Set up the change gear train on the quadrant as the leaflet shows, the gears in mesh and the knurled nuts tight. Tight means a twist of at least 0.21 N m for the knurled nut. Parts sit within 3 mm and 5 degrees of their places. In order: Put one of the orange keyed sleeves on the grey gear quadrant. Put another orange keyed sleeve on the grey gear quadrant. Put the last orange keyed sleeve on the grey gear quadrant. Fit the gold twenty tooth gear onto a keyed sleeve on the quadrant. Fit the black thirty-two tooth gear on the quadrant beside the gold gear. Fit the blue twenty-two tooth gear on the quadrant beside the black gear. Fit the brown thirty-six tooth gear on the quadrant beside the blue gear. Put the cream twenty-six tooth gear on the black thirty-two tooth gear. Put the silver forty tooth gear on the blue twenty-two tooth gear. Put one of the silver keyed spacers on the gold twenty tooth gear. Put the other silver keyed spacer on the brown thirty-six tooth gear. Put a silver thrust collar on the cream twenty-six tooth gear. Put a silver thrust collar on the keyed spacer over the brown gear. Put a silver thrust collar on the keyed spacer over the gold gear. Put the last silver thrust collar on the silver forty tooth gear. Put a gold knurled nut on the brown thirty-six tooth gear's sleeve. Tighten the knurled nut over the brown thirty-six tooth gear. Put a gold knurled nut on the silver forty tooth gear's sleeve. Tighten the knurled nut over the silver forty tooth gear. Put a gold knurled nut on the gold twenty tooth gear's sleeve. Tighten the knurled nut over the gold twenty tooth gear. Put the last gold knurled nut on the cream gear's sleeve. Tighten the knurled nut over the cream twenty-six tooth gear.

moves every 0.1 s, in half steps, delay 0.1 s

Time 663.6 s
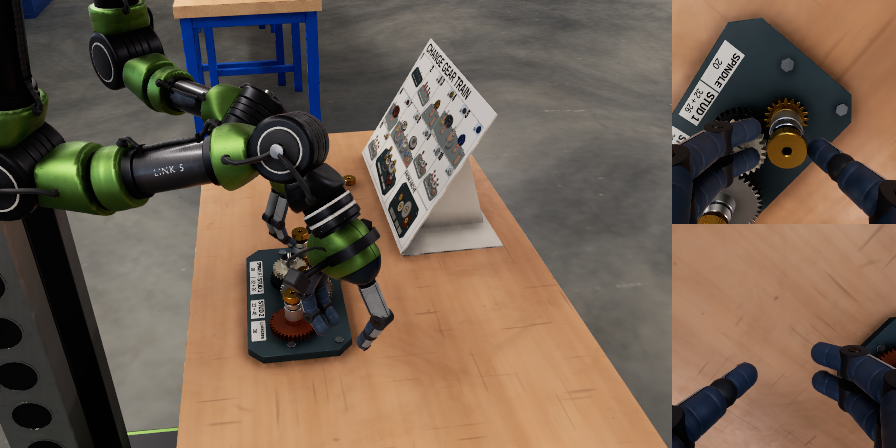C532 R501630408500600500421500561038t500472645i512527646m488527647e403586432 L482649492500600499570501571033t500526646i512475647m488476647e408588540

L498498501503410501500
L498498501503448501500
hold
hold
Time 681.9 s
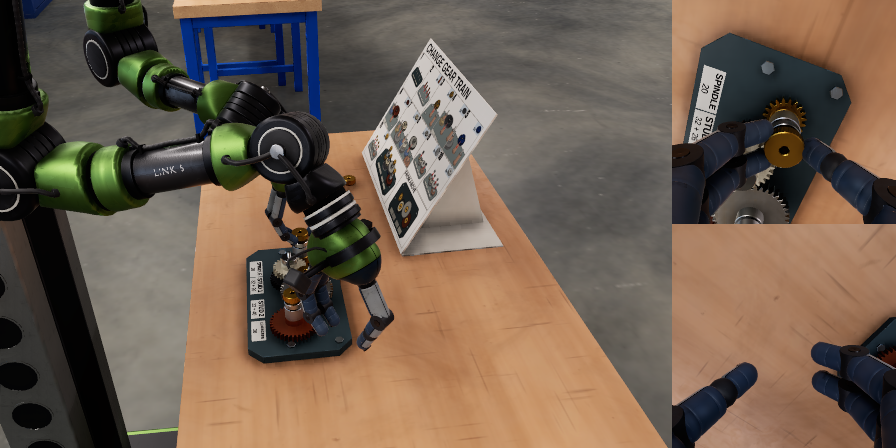C532 R501630408500600500421500561038t500472645i512527646m488527647e403586432 L483649492499600500595501530019t500520645i512484646m488485647e404587544

L496496502499608498500
L496496502498602496500
L496496502498574496500
hold
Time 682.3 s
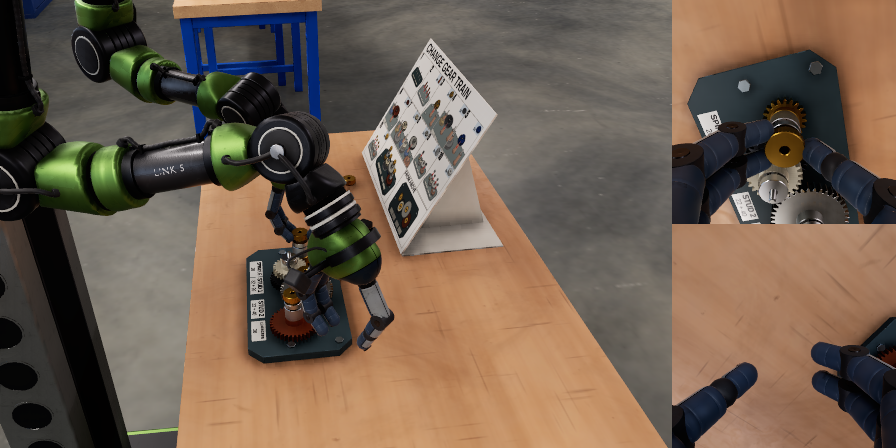C532 R501630408500600500421500561038t500472645i512527646m488527647e403586432 L483649492499600501596501473019t500521645i512484646m488485647e398587548

hold
hold
hold
hold
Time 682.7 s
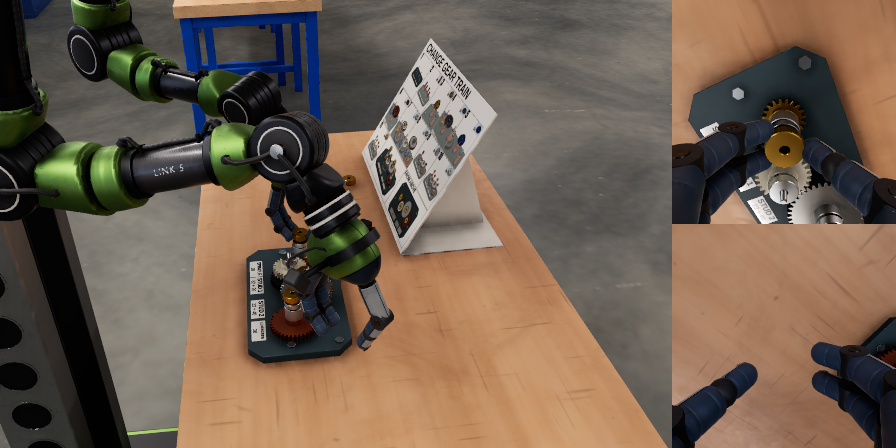C532 R501630408500600500421500561038t500472645i512527646m488527647e403586432 L483649492500600500593500462019t500521645i512484646m488485647e396586548

Lt500490497i500507498m500507498
Lt500497499i500502499m500503499
Lt500501500i500499500m500499500
Lt500502500i500498500m500498500
Lt500503500i500497500m500497500
L498498501t500504500i500496500m500496500
Lt500505500i500494500m500492500
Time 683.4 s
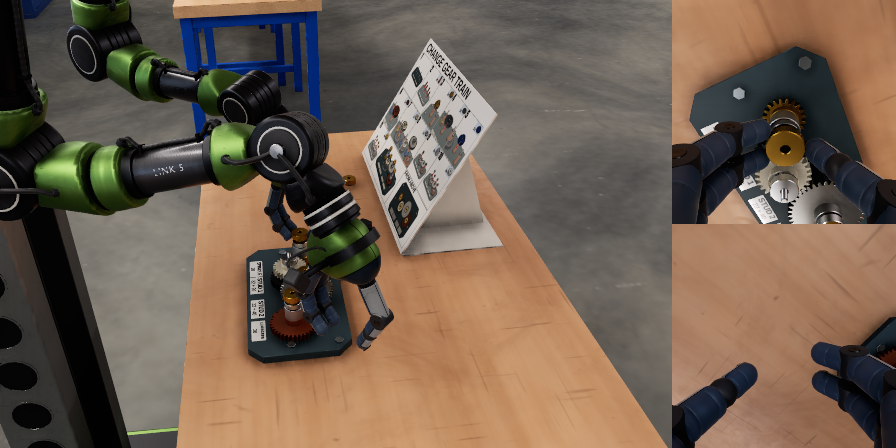C532 R501630408500600500421500561038t500472645i512527646m488527647e403586432 L483649492500600500593500462025t500524645i512482646m488482647e396586548

Lt500502500i500495500
Lt500499500
Li500498500m500498500
L498500501500494500500t500499500
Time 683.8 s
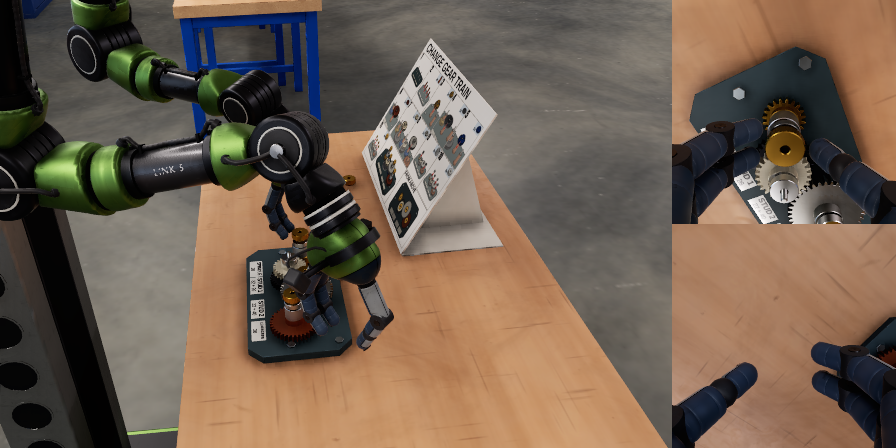C532 R501630408500600500421500561038t500472645i512527646m488527647e403586432 L483649492500600500593500462033t500526645i512476646m488475647e396586548

L496500500500462500500
L496500500501424502500
L497498499500394500500
L501498497501378497500
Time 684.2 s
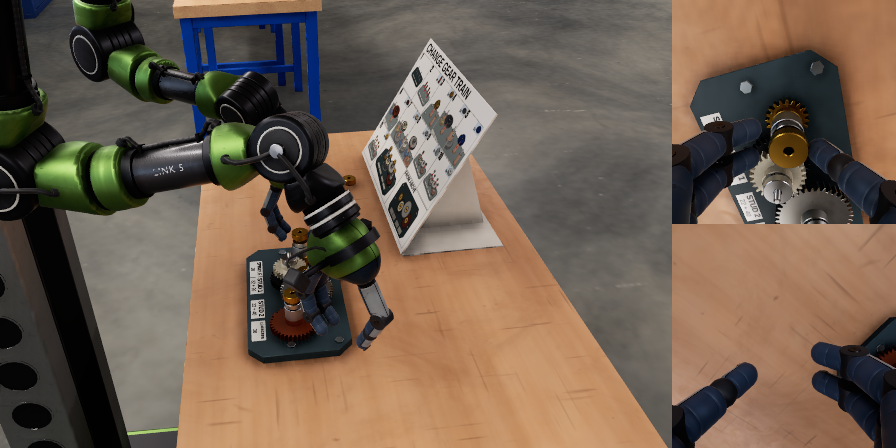C532 R501630408500600500421500561038t500472645i512527646m488527647e403586432 L482649492498600500599502484033t500526645i512476647m488475647e397586548

L503498496501372497500
L503500496501370497500
L502498499501370497500
L502498499502370499500
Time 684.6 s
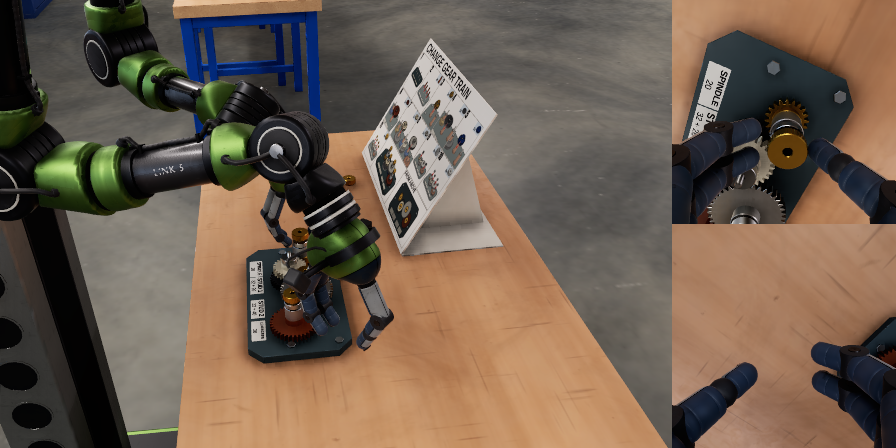C532 R501630408500600500421500561038t500472645i512527646m488527647e403586432 L482649492499600499586501551034t500526646i512476647m488475647e404587544

L500498500502370499500
L500500500503378501500
L498500501503410501500
hold
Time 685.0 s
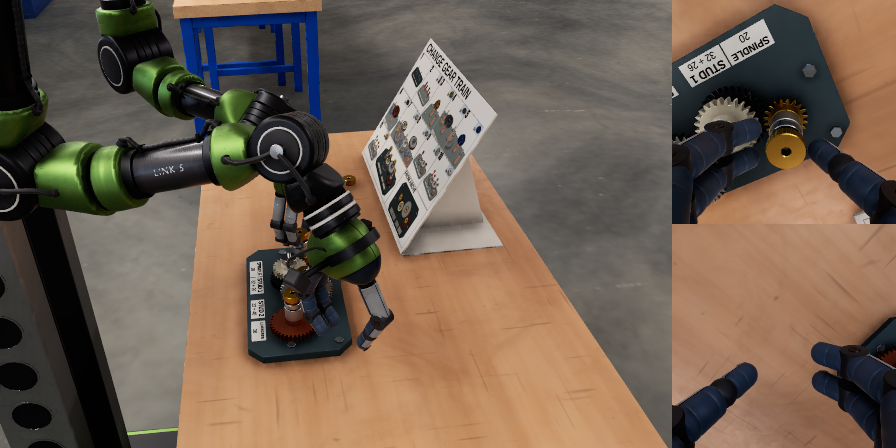C532 R501630408500600500421500561038t500472645i512527646m488527647e403586432 L482649492500600499535501594034t500526646i512476647m488475647e412588536

L496498502501478502500
hold
hold
hold
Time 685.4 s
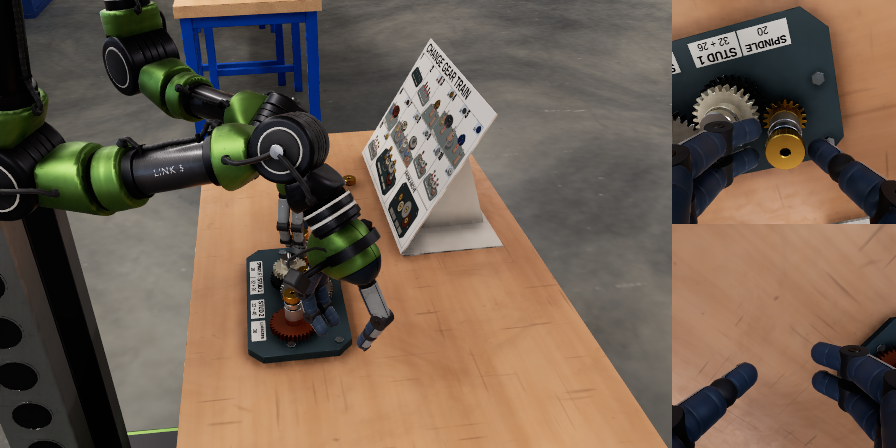C532 R501630408500600500421500561038t500472645i512527646m488527647e403586432 L482649492500600500520500598034t500526646i512476647m488475647e415587533

Lt500496500i500504500m500505500
Lt500495500i500505500m500506500
Lt500495500i500505500m500506500
Lt500495500i500505500m500506500
Lt500500499i500505500m500506500
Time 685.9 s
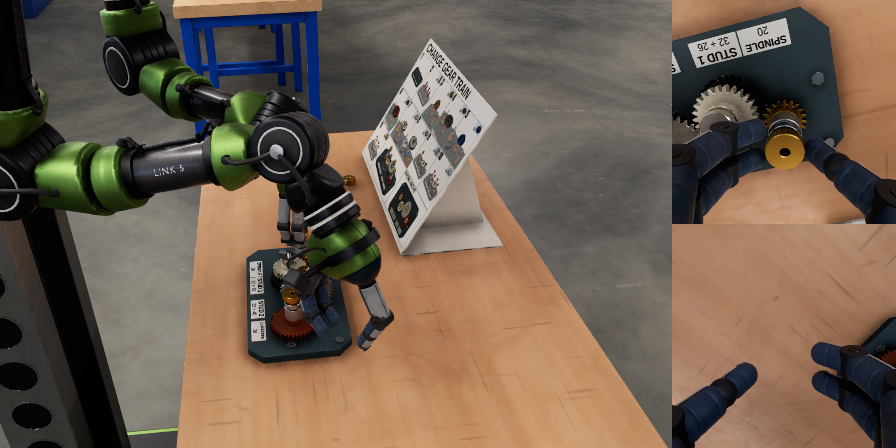C532 R501630408500600500421500561038t500472645i512527646m488527647e403586432 L482649492499600500520500598025t500522646i512480647m488480647e416587533

Lt500501500i500505500m500506500
L497500499500506500500i500505500m500501499
L497500499500532500500i500505500
L498500501500564500500t500496499i500502499m500505498
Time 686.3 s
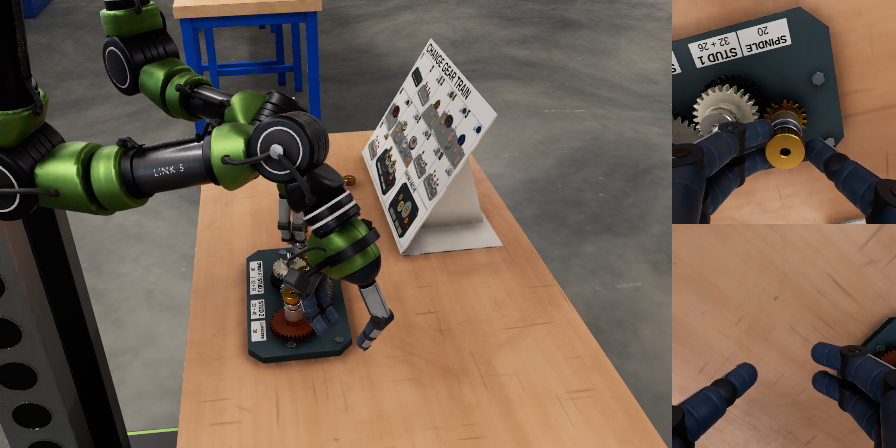C532 R501630408500600500421500561038t500472645i512527646m488527647e403586432 L482649492499600500520500598022t500523646i512484647m488484648e416587533

L497500504500588500500t500491497i500504498m500508498
L497500504499602498500t500489496i500505497m500509497
L497500504499606498500i500506498m500508498
L498500501499608498500t500490497i500507498
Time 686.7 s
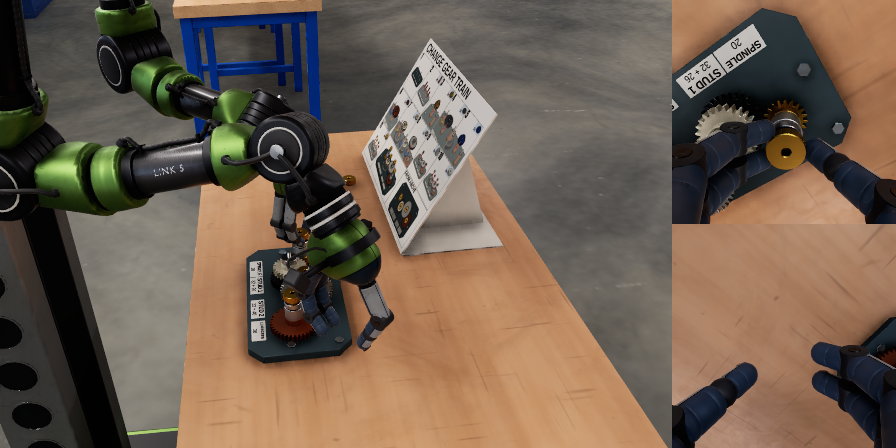C532 R501630408500600500421500561038t500472645i512527646m488527647e403586432 L482649492499600500557501582020t500522645i512485646m488485647e411588537

L498500501499608498500t500489496i500508497m500509497
L498500501499608498500t500488496i500509497m500510497
L498500501499606498500t500487496
L498500501499606498500
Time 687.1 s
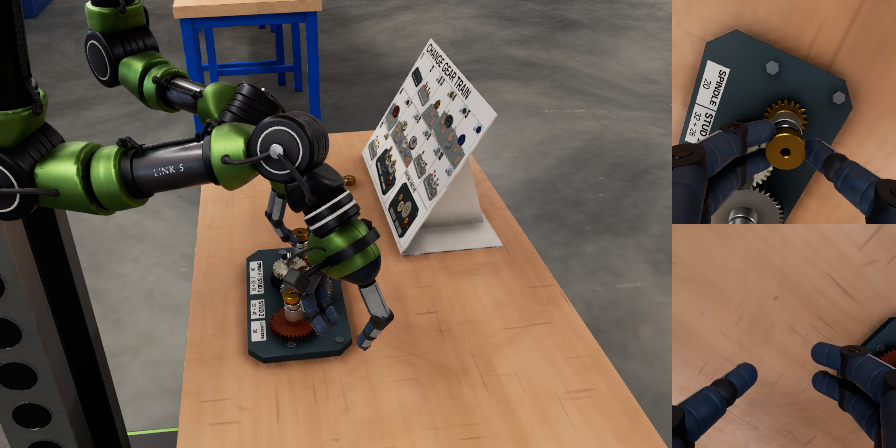C532 R501630408500600500421500561038t500472645i512527646m488527647e403586432 L482649492498600500593501537019t500522645i512486646m488485647e404587544

L498498501499606498500
L500498500498602496500
L500498500498574496500
hold
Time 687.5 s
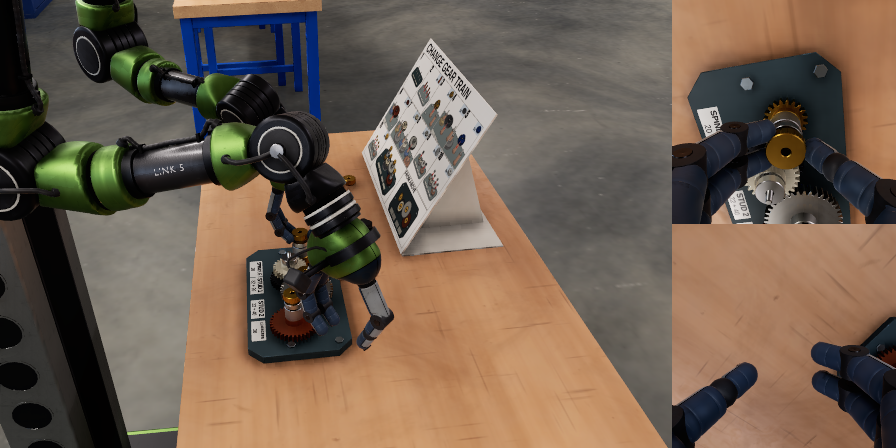C532 R501630408500600500421500561038t500472645i512527646m488527647e403586432 L482649492498600501598502480019t500522645i512486646m488486647e398587548

L500498500499518498500
hold
hold
hold
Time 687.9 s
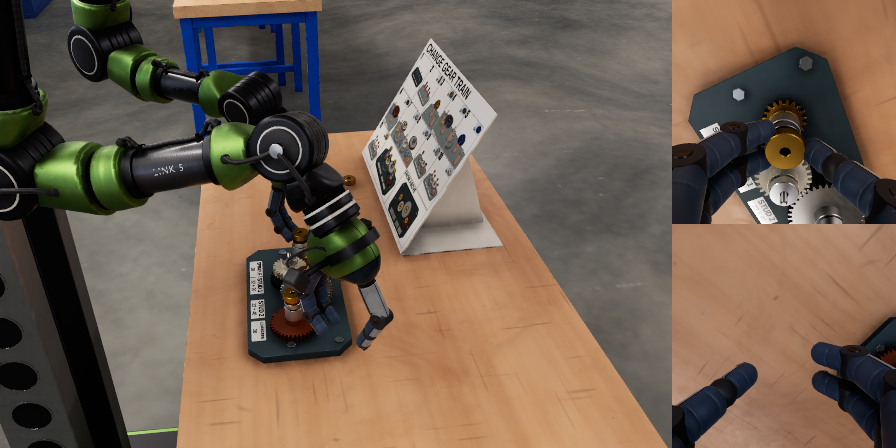C532 R501630408500600500421500561038t500472645i512527646m488527647e403586432 L483649492499600500593501462019t500521645i512485646m488485647e396586548

hold
Lt500491497i500507497m500508497
Lt500497499i500503499m500503499
Lt500501500i500499500m500499500
Lt500502500i500498500m500498500
Lt500503500i500497500m500497500
Lt500504500i500496500m500496500
Lt500504500i500492499m500491499
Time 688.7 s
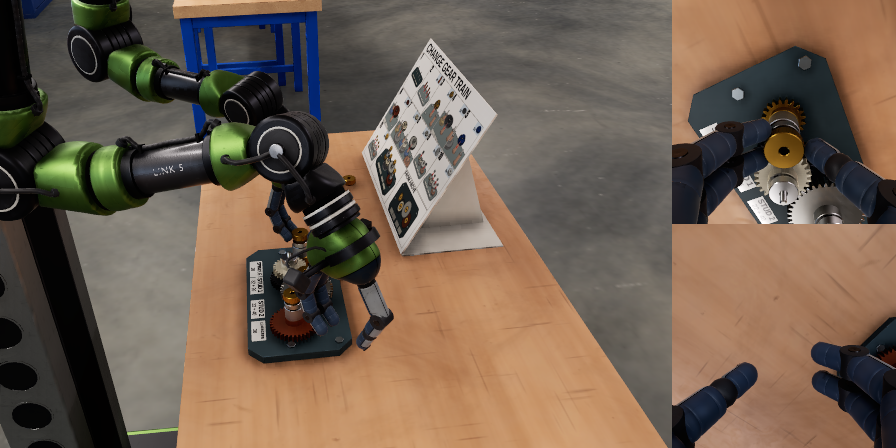C532 R501630408500600500421500561038t500472645i512527646m488527647e403586432 L483649492500600500592500462025t500524645i512482647m488482647e396586548

Lt500501500i500493500m500493499
Li500496500
Lm500499500
L497500499500494500500
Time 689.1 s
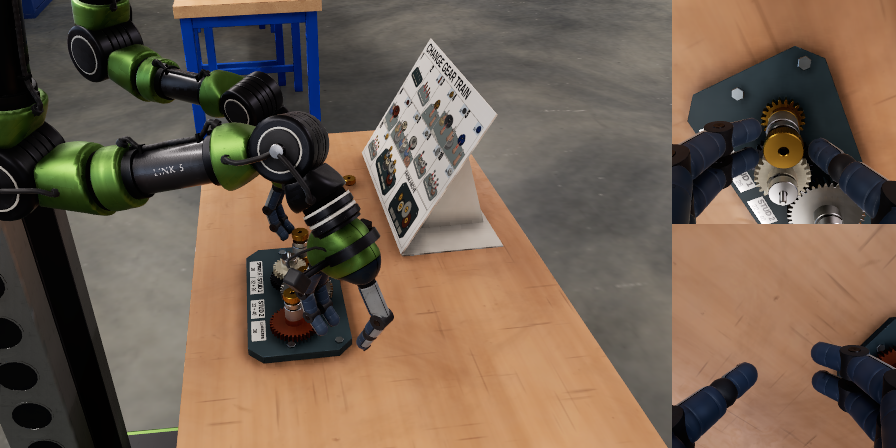C532 R501630408500600500421500561038t500472645i512527646m488527647e403586432 L483649492500600500592500462034t500526645i512476647m488475646e396586548

L496500500500462500500
L496500500500424500500
L498498501500394500500
L501496497501378497500
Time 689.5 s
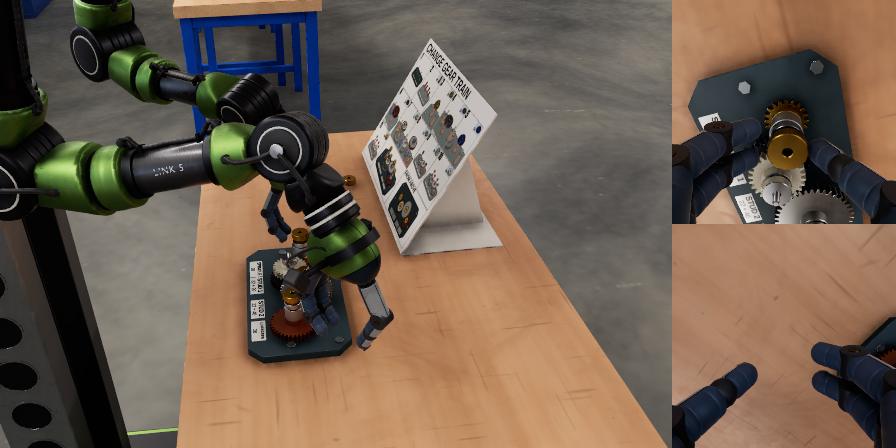C532 R501630408500600500421500561038t500472645i512527646m488527647e403586432 L482650492498600500599502484033t500526645i512476647m488475647e397586548

L503496496501372497500
L503496496501370497500
L502496499502370499500
L500496500502370499500
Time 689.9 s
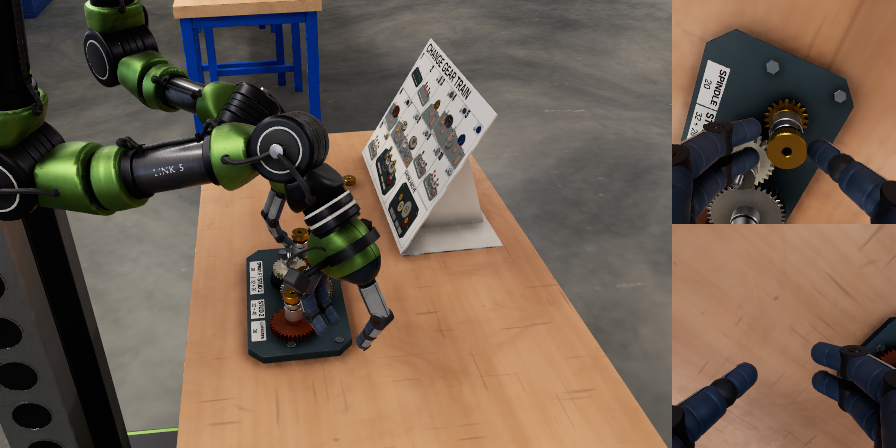C532 R501630408500600500421500561038t500472645i512527646m488527647e403586432 L482649492499600499586501550033t500526645i512476647m488475647e404587544

L498496501503370501500
L498498501503376501500
L498498501503410501500
L496498502503448501500
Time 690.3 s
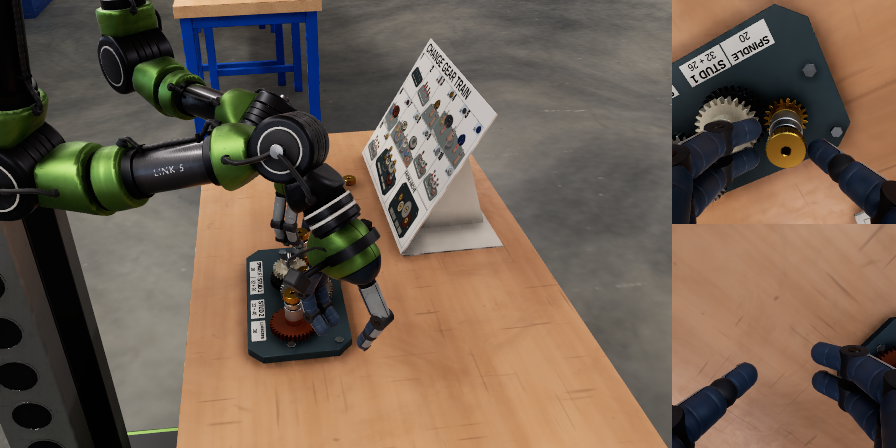C532 R501630408500600500421500561038t500472645i512527646m488527647e403586432 L482649492500600499535501594033t500526645i512475647m488475647e413588536

hold
hold
hold
hold
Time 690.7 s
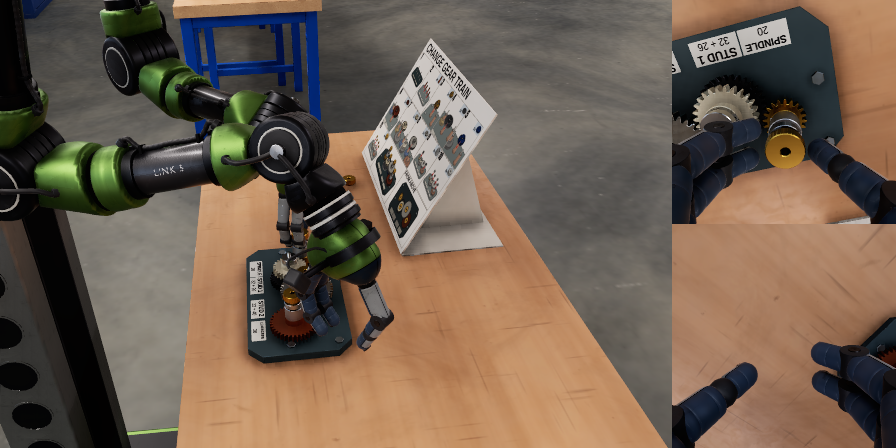C532 R501630408500600500421500561038t500472645i512527646m488527647e403586432 L482649492500600500520500598033t500526645i512476647m488475647e415587533

Lt500497500i500504500m500504500
Lt500496500i500505500m500505500
Li500505500m500505500
Lt500496500i500505500m500505500
Lt500501500i500505500m500505500
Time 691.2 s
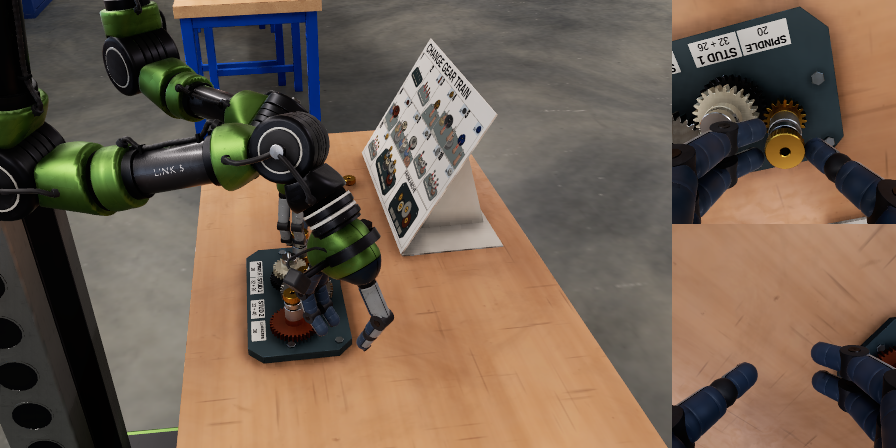C532 R501630408500600500421500561038t500472645i512527646m488527647e403586432 L482649492500600500520500598026t500523645i512480647m488479647e416587533

Li500505500m500505500
Li500505500m500505500
Li500505500m500500499
Lt500498500i500502499m500502499
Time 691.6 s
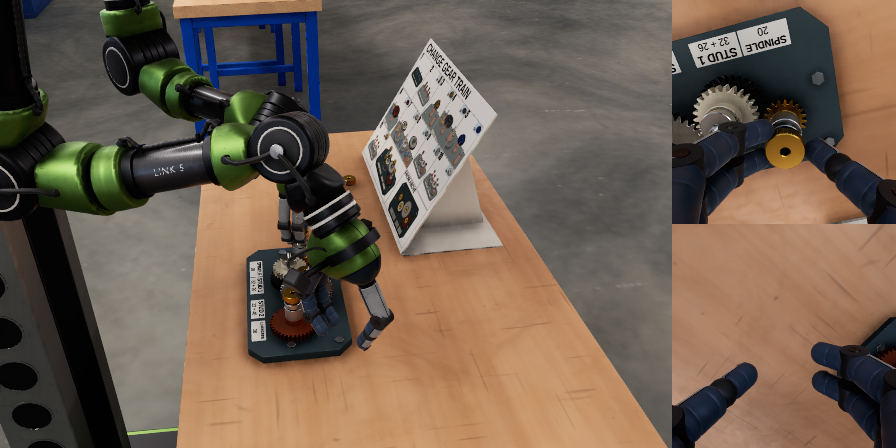C532 R501630408500600500421500561038t500472645i512527646m488527647e403586432 L482649492500600500520500598023t500524645i512484647m488483647e416587533

Lt500492498i500505498m500506498
Lt500490497i500506497m500508498
hold
L498498501500504500500i500507498m500508498
L498500501500532500500
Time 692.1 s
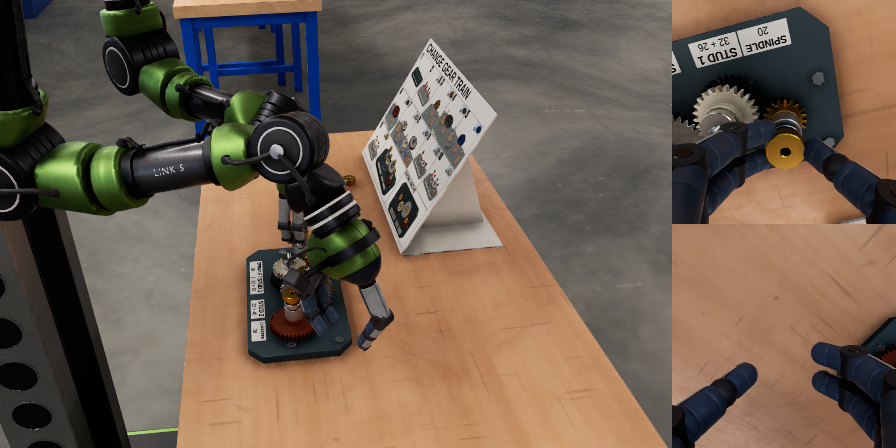C532 R501630408500600500421500561038t500472645i512527646m488527647e403586432 L482649492500600500520500598020t500522645i512486646m488484647e416587533

L498500501500564500500
L496500502500590500500i500507497m500508497
L496500502499602498500t500491497i500508497
L496500502499606498500t500490497i500508497m500509497
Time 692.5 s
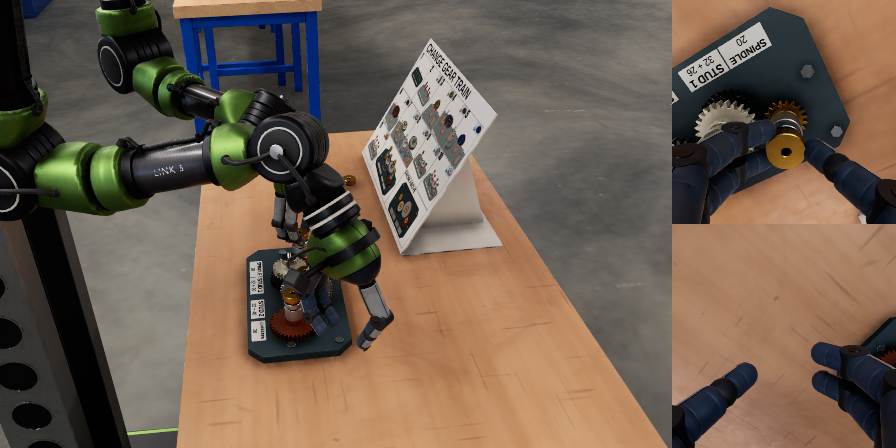C532 R501630408500600500421500561038t500472645i512527646m488527647e403586432 L482649492499600500551501586019t500522645i512486646m488485646e412588536

L498498501499606498500t500489497i500508497
L498500501499606498500t500488496i500509496m500510496
L497500499499608498500
L497500499499608498500i500509497
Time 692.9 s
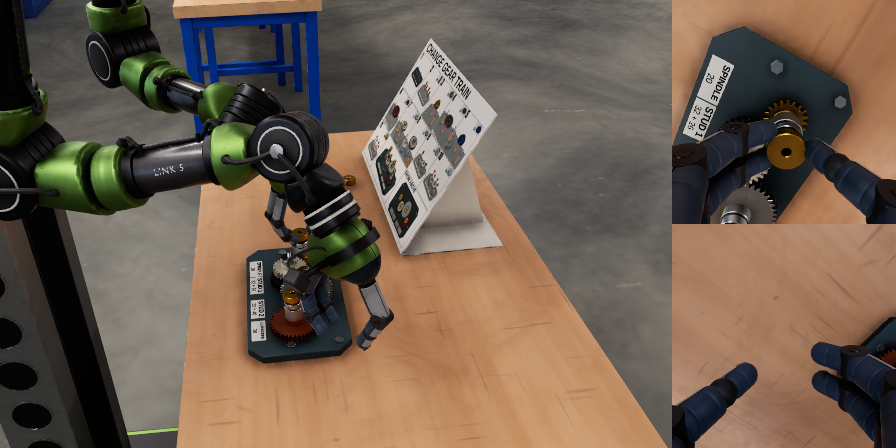C532 R501630408500600500421500561038t500472645i512527646m488527647e403586432 L482649492499600500590501544019t500522645i512487646m488485646e405588543

L497498499499608498500
L497500499499606498500
L497500499499602498500
L499500498498574496500
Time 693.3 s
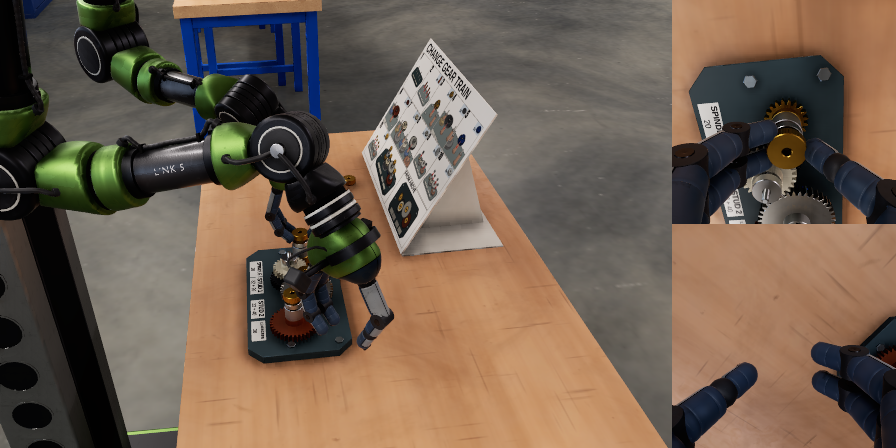C532 R501630408500600500421500561038t500472645i512527646m488527647e403586432 L482649492499600501599501486019t500522645i512487646m488486646e399587548

hold
hold
hold
hold
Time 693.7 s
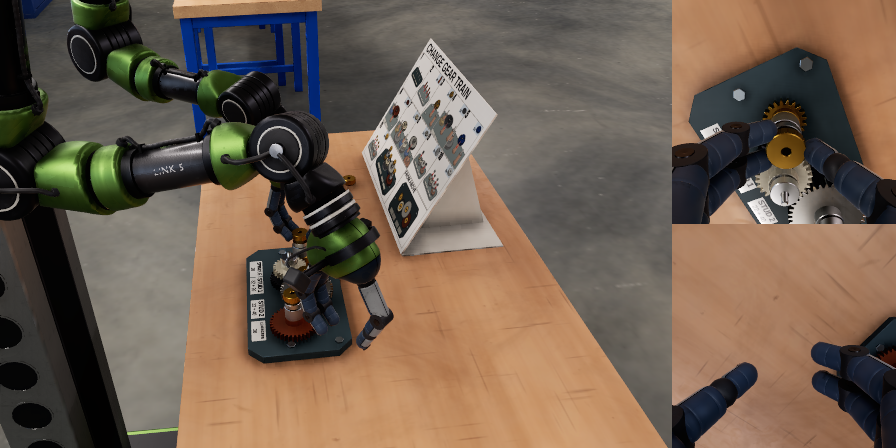C532 R501630408500600500421500561038t500472645i512527646m488527647e403586432 L482649492500600500593500462019t500522645i512487646m488486646e396586549

hold
Lt500491498i500506498m500507498
Lt500497499i500502499m500502499
Lt500501500i500499500m500499500
L496500497t500502500i500498500m500498500
Lt500504500i500497500m500497500
Lt500504500i500497500m500497500
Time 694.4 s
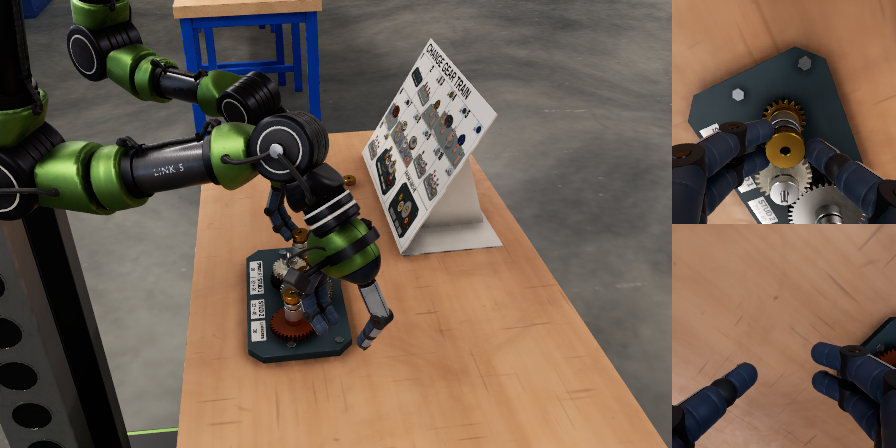C532 R501630408500600500421500561038t500472645i512527646m488527647e403586432 L483649492501600500592500462023t500523645i512484647m488483646e395586549

Li500497500m500497500
Lt500499500
L498500501500494500500t500497500i500497500m500497500
L496500502501462502500t500498500i500495500m500496500
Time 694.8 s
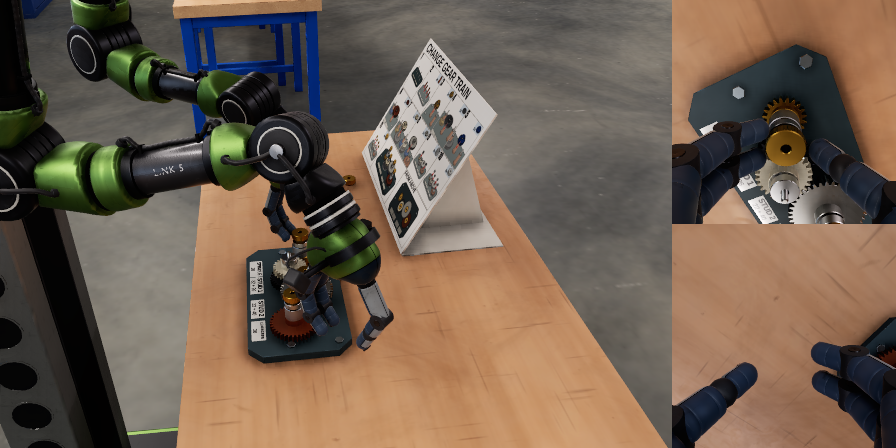C532 R501630408500600500421500561038t500472645i512527646m488527647e403586432 L482649491500600500593500462028t500526645i512481647m488480646e396586549

L496500502501424502500i500495500m500496500
L497498499501394502500t500501500
L502498499502378499500
L502496499501372497500
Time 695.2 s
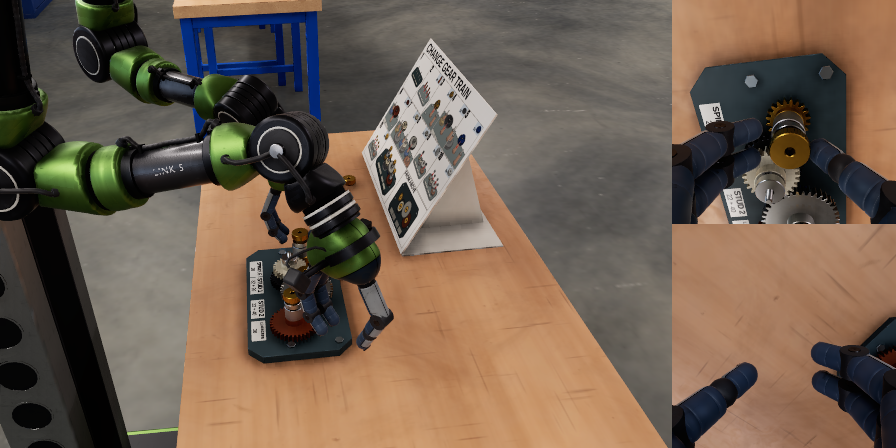C532 R501630408500600500421500561038t500472645i512527646m488527647e403586432 L482649492498600500600502500033t500526645i512476647m488476646e398587548

L502496499501370497500t500499500
L502496499501370497500
L502498499502370499500
L502498499502370499500
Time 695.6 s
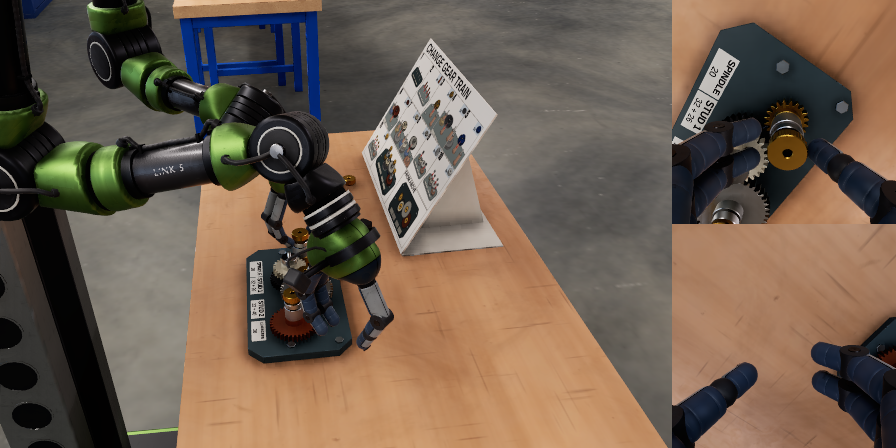C532 R501630408500600500421500561038t500472645i512527646m488527647e403586432 L482649492499600499576501565032t500525645i512476647m488476646e406588542

L500498500503376501500
L498496501503410501500
L498496501503448501500
hold
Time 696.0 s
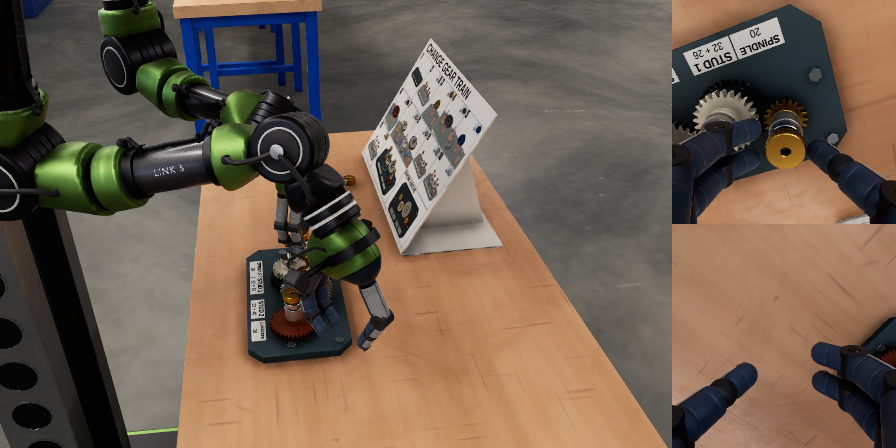C532 R501630408500600500421500561038t500472645i512527646m488527647e403586432 L482649492500600500525500597032t500525645i512476647m488476646e414587534

hold
hold
hold
Lt500497500i500504500m500504500
Lt500496500i500505500m500505500
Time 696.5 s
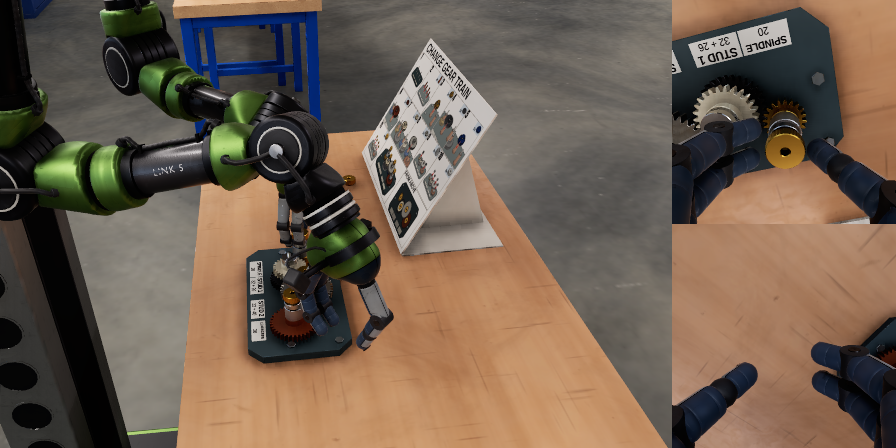C532 R501630408500600500421500561038t500472645i512527646m488527647e403586432 L482649492500600500520500598032t500525645i512476647m488476646e416587533

Li500505500
Lt500501500i500505500m500505500
Li500505500m500505500
Li500505500m500505500
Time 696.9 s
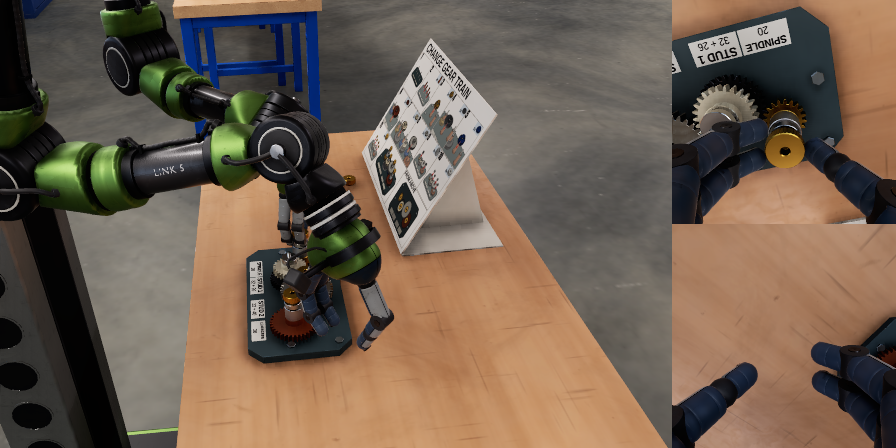C532 R501630408500600500421500561038t500472645i512527646m488527647e403586432 L482649492500600500520500598025t500523645i512481647m488481646e416587533

Li500505500m500505500
Li500506500m500499500
L498500501500506500500t500499500i500502499m500502499
L499500503500532500500t500494499i500504498m500505498
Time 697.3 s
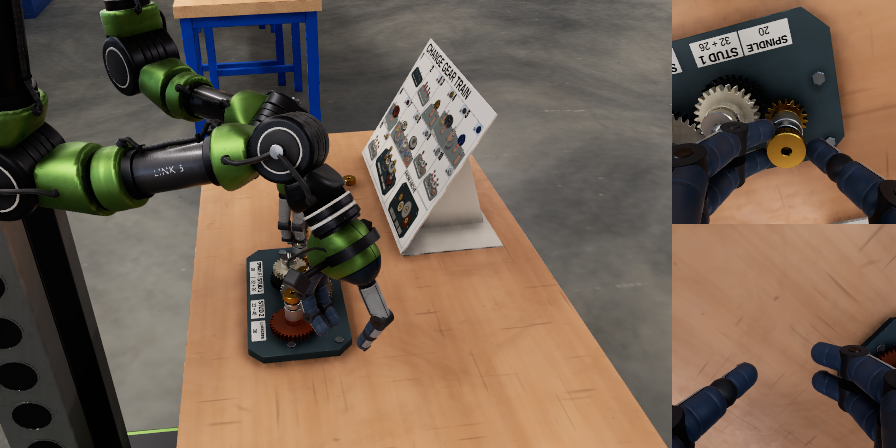C532 R501630408500600500421500561038t500472645i512527646m488527647e403586432 L482649492500600500520500598023t500524645i512485647m488484647e416587533

L499500503500564500500t500493498i500505497m500506498
L499500503500588500500i500505498
L498498501499602498500t500494498i500507497
L498498501499606498500t500493498i500508497m500506498
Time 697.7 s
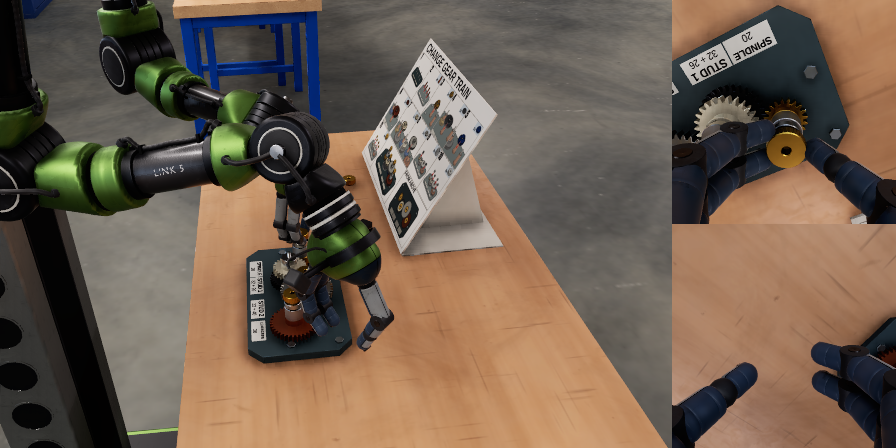C532 R501630408500600500421500561038t500472645i512527646m488527647e403586432 L482649492499600500545500590020t500522645i512485646m488485646e413588535

L497498499499608498500
L497500499499608498500
L497500499499606498500
L497500499499606498500
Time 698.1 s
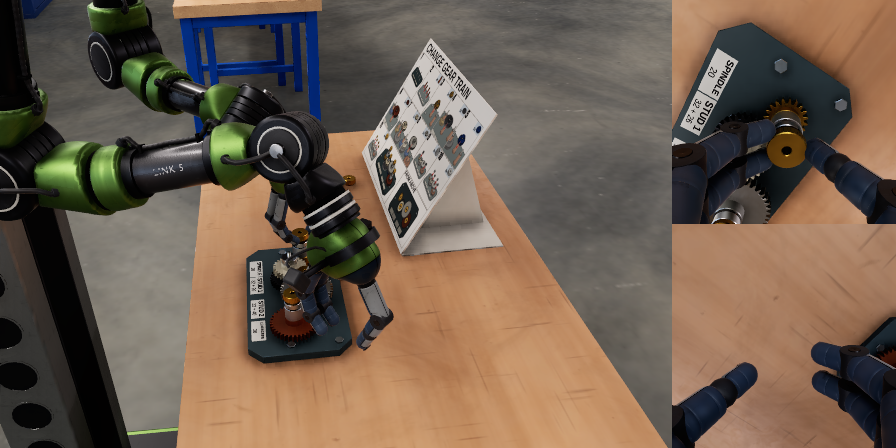C532 R501630408500600500421500561038t500472645i512527646m488527647e403586432 L482649492499600500587501550020t500522645i512486646m488486646e405588542

L499500498499606498500
L499500498499608498500t500491497m500506498
L499498498498602496500t500490497i500509497m500507498
L501498497498574496500t500489496m500508497
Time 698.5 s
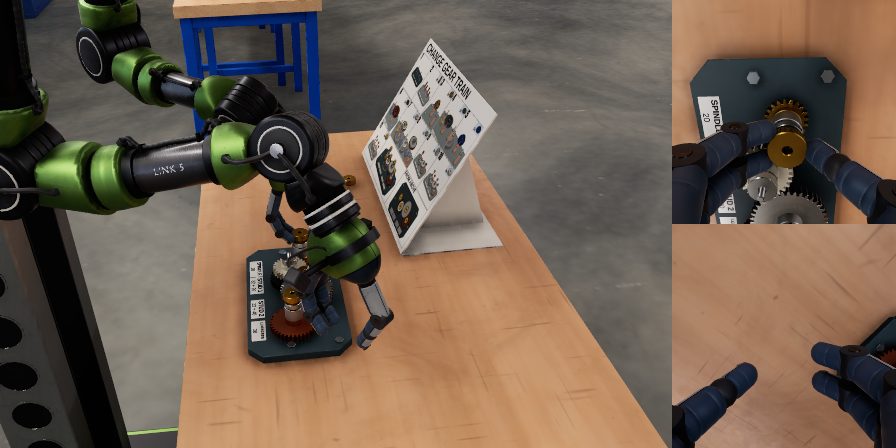C532 R501630408500600500421500561038t500472645i512527646m488527647e403586432 L482649492498600501600502494020t500522645i512486646m488486646e399587547

L501498497498542496500
Li500510496
Lt500490497
hold
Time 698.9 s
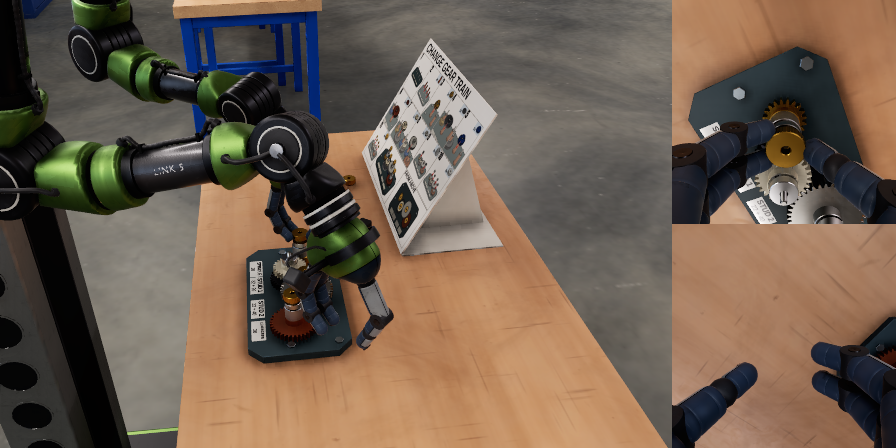C532 R501630408500600500421500561038t500472645i512527646m488527647e403586432 L482649492500600501593500463019t500521644i512485646m488486646e396586548

hold
Lt500493498i500508497m500506498
Lt500498499i500503499m500502499
Lt500501500i500499500m500499500
Lt500502500i500498500m500498500
Lt500503500i500497500m500497500
Lt500504500m500497500
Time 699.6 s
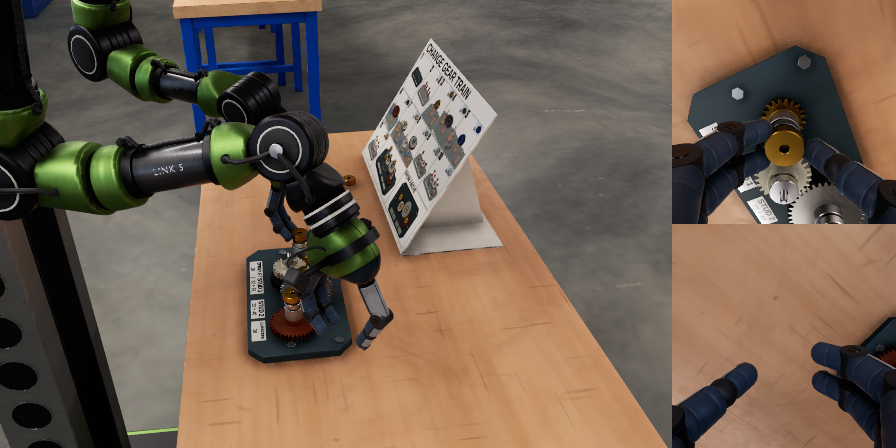C532 R501630408500600500421500561038t500472645i512527646m488527647e403586432 L483649491501600500592500462023t500523644i512483647m488483646e396586548

Lt500501500i500499500
Lt500498500
L496500502500494500500
L496500502501462502500i500499499
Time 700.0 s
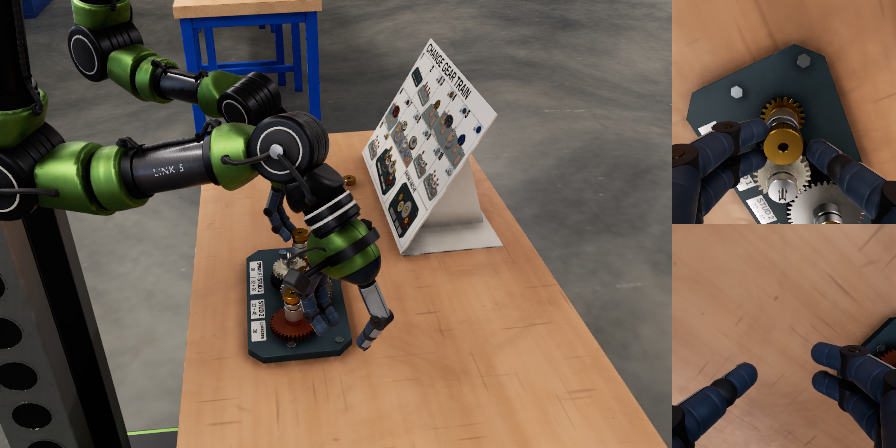C532 R501630408500600500421500561038t500472645i512527646m488527647e403586432 L483649491500600500593500462026t500524644i512480647m488481646e396586548

L496502502501424502500
L496502500500394500500i500496500m500497500
L498500501499378498500
L498500501501372497500t500499500m500497500
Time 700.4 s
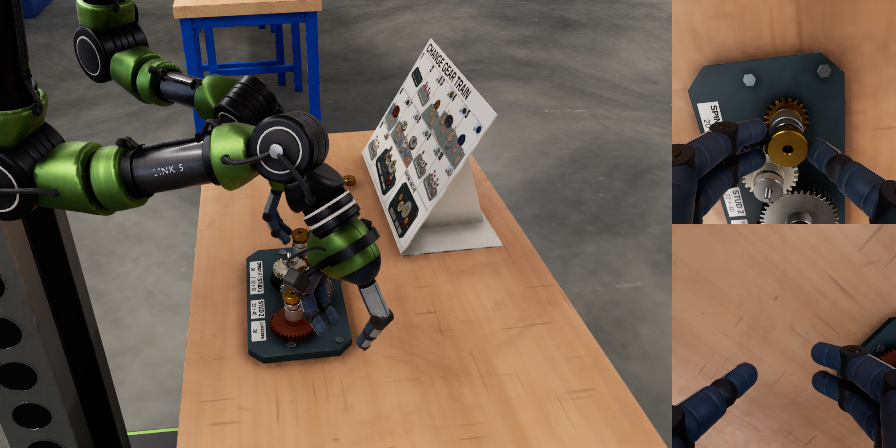C532 R501630408500600500421500561038t500472645i512527646m488527647e403586432 L482650491499600500600501500028t500524645i512478646m488479646e399587548

L501498502501370497500i500499500
L501496502502370499500
L502496499502370499500t500498500
L502496499502370499500
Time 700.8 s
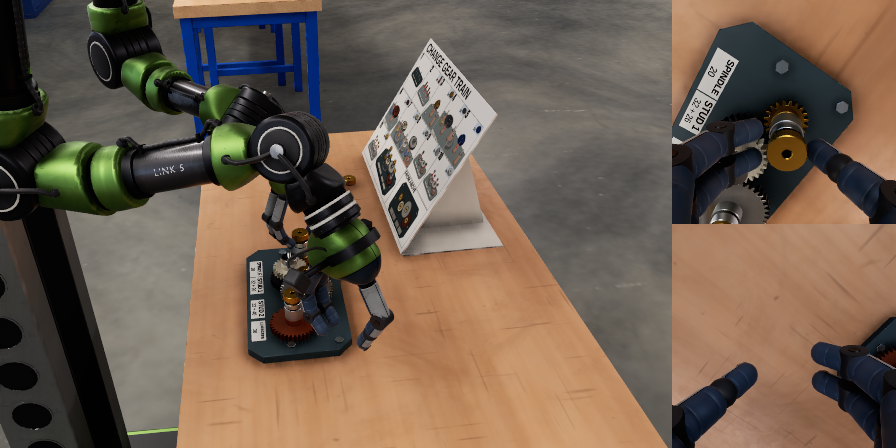C532 R501630408500600500421500561038t500472645i512527646m488527647e403586432 L482650492499600499576501565030t500524645i512477646m488477647e406588542

L499496498502376499500
L498496501503410501500t500498499
L498498501503448501500
hold
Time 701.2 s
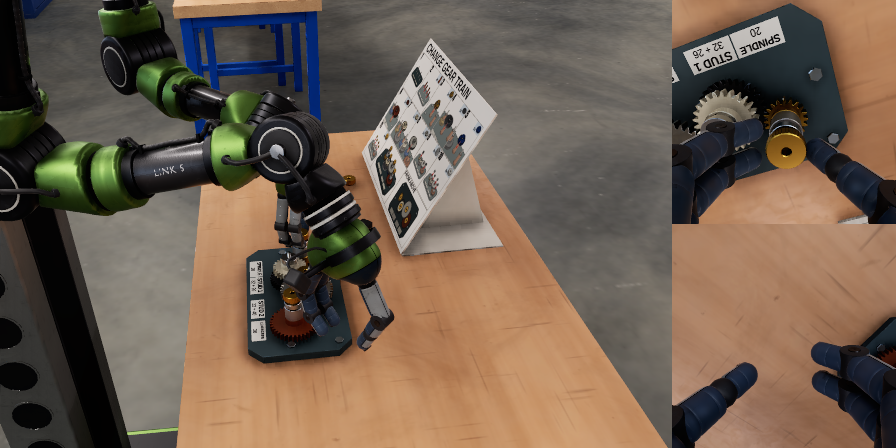C532 R501630408500600500421500561038t500472645i512527646m488527647e403586432 L482649492500600499525500597029t500523645i512477646m488477647e414587534

hold
hold
hold
Lt500502501i500504500m500504500
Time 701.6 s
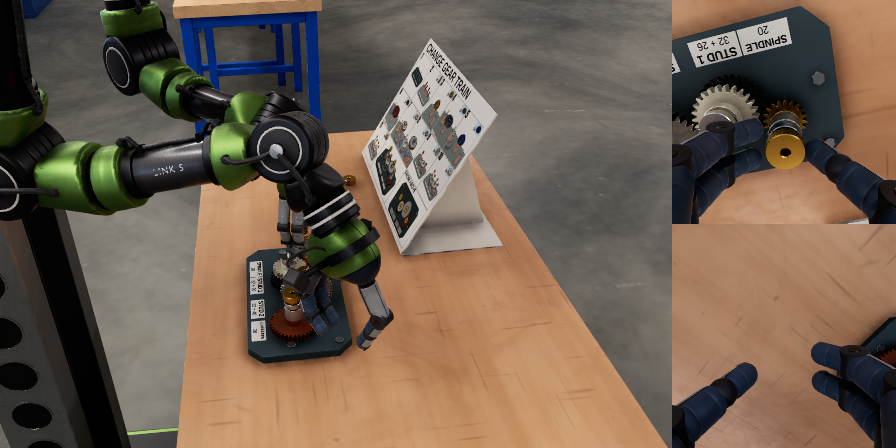C532 R501630408500600500421500561038t500472645i512527646m488527647e403586432 L482649492500600500520500598029t500523644i512477646m488477647e416587533

Li500505500m500505500
L498498501t500502501
Li500505500m500505500
Li500505500m500505500
Li500505500m500505500
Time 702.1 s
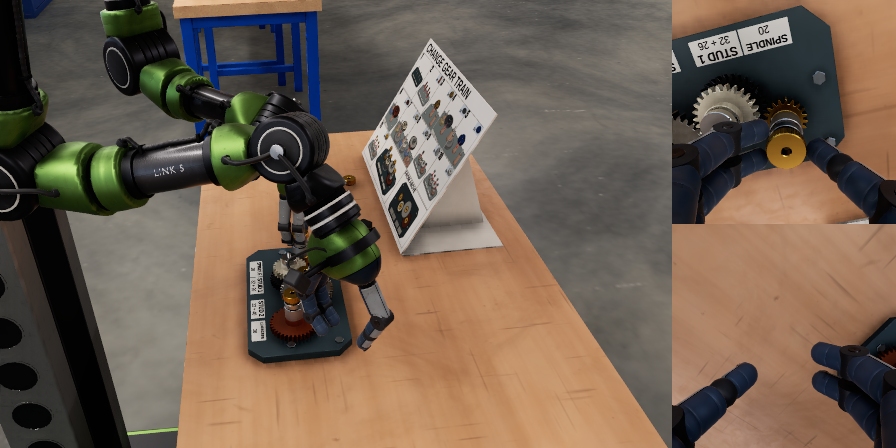C532 R501630408500600500421500561038t500472645i512527646m488527647e403586432 L482649492500600500520500598026t500525645i512482646m488482647e416587533

Li500505500m500505500
Lt500499500i500501500m500501500
Lt500494498i500504498m500504498
Lt500490497i500507497m500507497
L496500502500506500500t500487496i500509496m500510496
L496500502500532500500
